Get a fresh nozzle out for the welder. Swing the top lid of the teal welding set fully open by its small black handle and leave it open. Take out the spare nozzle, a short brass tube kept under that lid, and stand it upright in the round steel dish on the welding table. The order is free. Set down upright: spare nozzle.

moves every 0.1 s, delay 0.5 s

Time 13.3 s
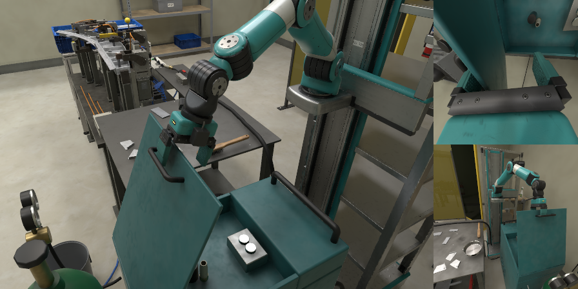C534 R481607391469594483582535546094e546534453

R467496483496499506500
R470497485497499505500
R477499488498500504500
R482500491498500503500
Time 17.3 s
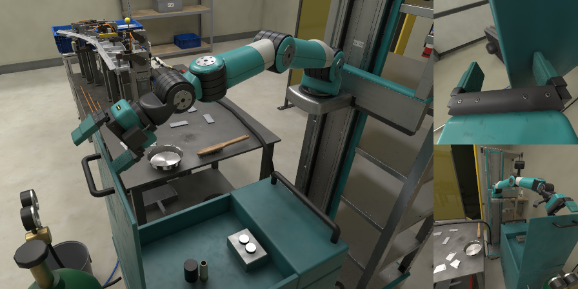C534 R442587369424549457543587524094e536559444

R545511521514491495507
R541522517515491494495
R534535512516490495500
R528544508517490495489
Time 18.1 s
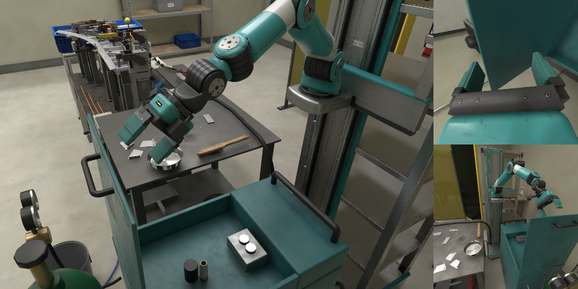C534 R466593380435564459541575553085e548532453

R522547504515491495500
R522548503515491495495
R523549503516490495500
R522547505515490495494
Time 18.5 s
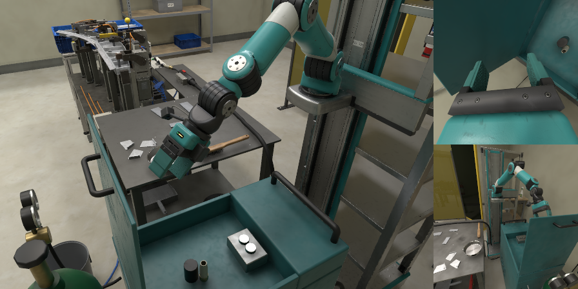C534 R476613382445577467536557574074e548537448

R522547505515490495500
R521547504515491496495
R519551503514491496500
R515553502512492496500
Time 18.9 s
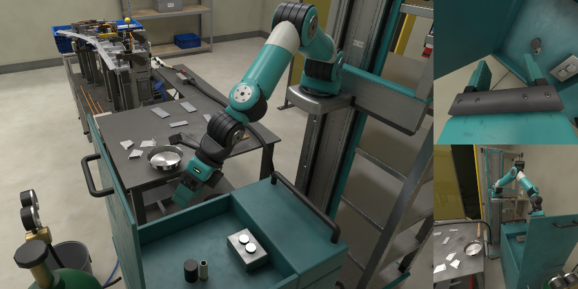C534 R485634384455587479527536590063e548546442

R508552501509494497500
R503548499506496498500
R499538498503498499500
R498526498501499500503
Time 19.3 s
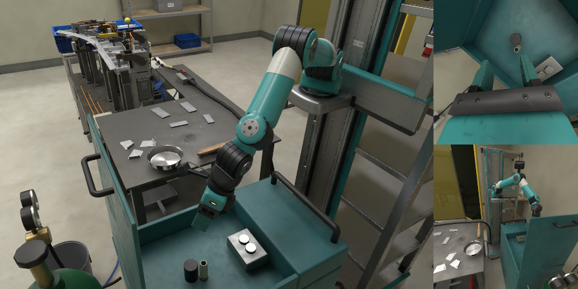C534 R495655386462592494515513598052e549559434

R499512498
R499504499500500500495
hold
hold
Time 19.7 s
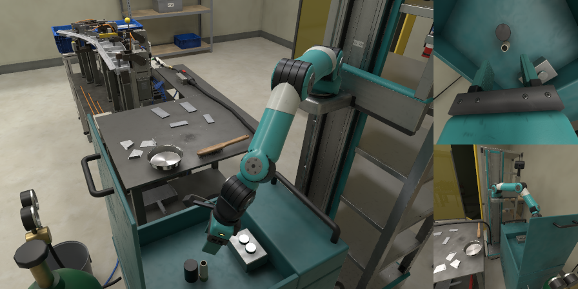C534 R498676386466594502507500600052e548578430

hold
hold
R497508499
R494518499
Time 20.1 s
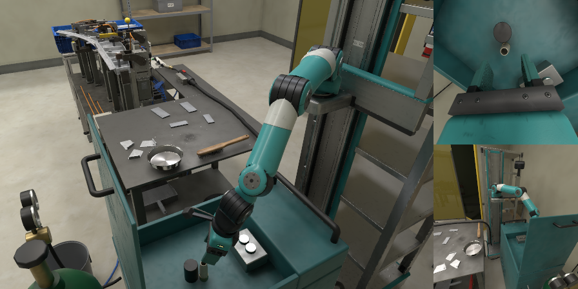C534 R497681386466594503507499600050e548582430

R493527499500500500503
R493530499500500500496
R496532499
R499530500
R500524500
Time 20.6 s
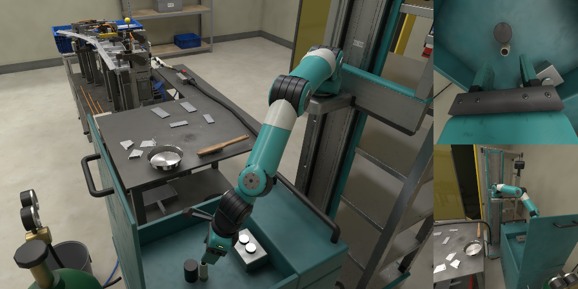C534 R496683385466594503507499600050e547586430

R500517500
R500508500
R500503500499500500503
hold
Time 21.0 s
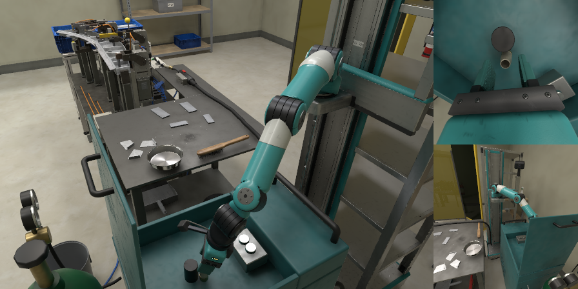C534 R494696385467594503507499600046e547603432

R499500500500500500460
R500499499500500501460
R500500500500500501460
R500500500500500500477
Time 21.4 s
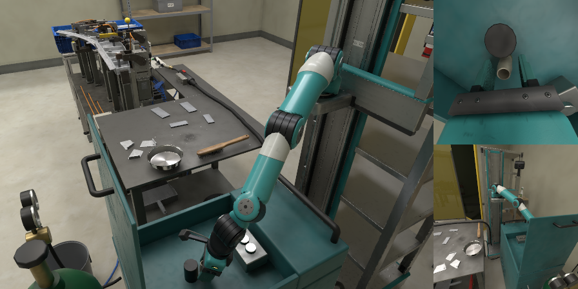C534 R494702385466594503507499600046e548609433

hold
hold
hold
R501490501
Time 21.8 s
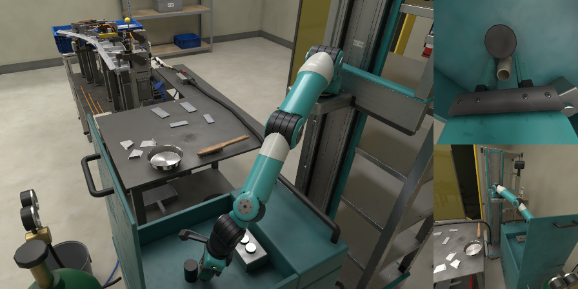C534 R494702385466594502507500600020e548609433

R502478502
R503464504
R504457506
R504451509
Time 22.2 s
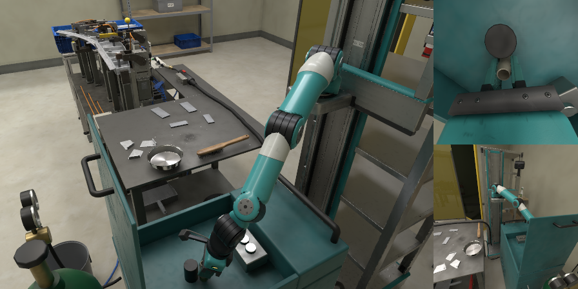C534 R494702385466594502507500600020e548609433

R502451513
R498457524
R493467534
R486479543
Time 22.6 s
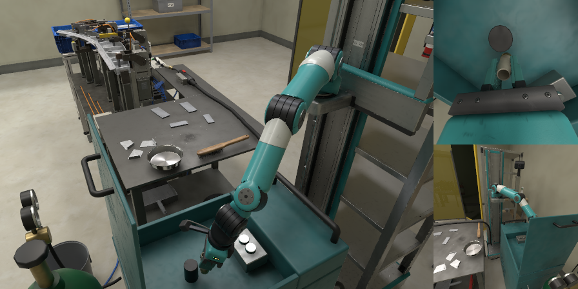C534 R495689387466594502507500600020e547590431

R482489548
R480496551
R480499550
R479500550
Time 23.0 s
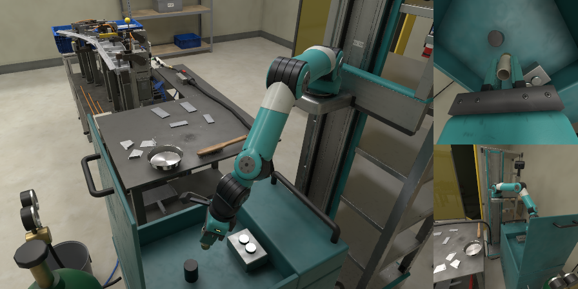C534 R494671396466594502507500600020e544566435

R479500549
R479500551
R480500550
R480499551
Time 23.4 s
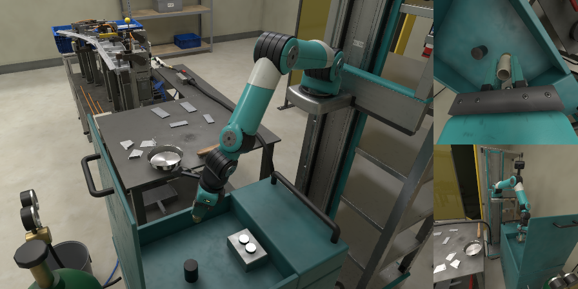C534 R486668417466594502507500600020e536557445

R480500551
R480499550
R480498548
R479498551
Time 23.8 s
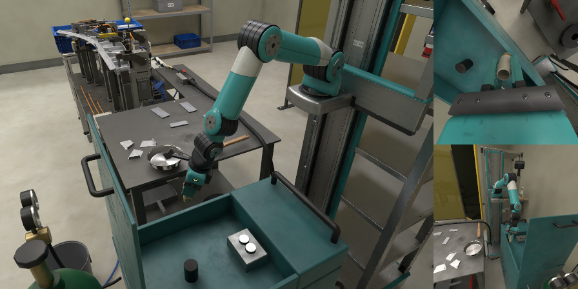C534 R477668438466594502507500600020e527554457

R480499551
R480499552
R479500552
R479501552
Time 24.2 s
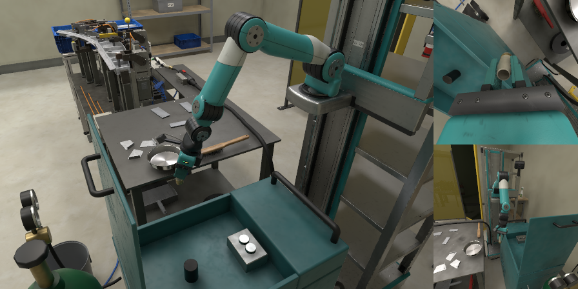C534 R468668460466594502507500600020e519552471

R480502551
R482505549
R486509541
R489509530
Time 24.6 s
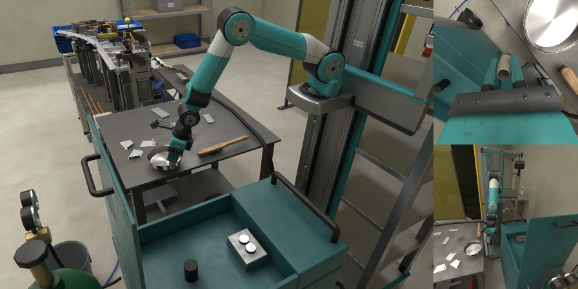C534 R458668482466594502507500600020e513553487

R492507521
R496503510
hold
hold
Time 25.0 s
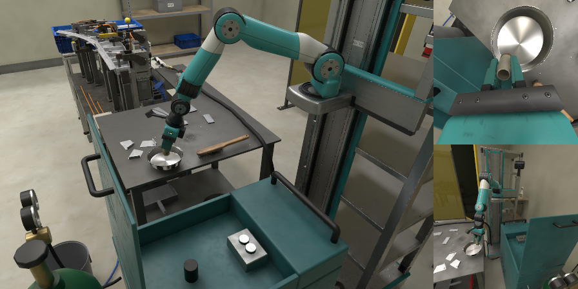C534 R450670501466594502507500600020e509557502

R500507499
R501515499
R501520499
R501520499
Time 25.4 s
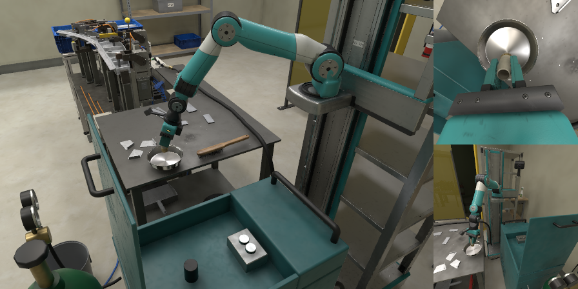C534 R448672507466594502507500600020e508559506

R500517500
R500513501
R501509501
R501507500
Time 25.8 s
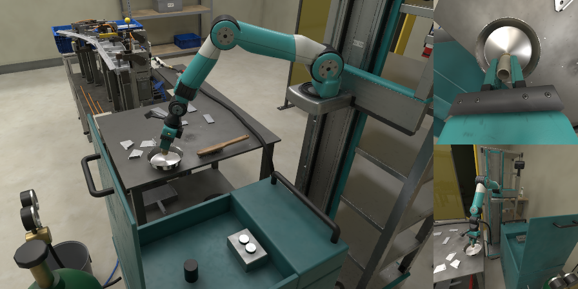C534 R449678507466594503507500600020e506564505

R500504499
hold
hold
R500500500
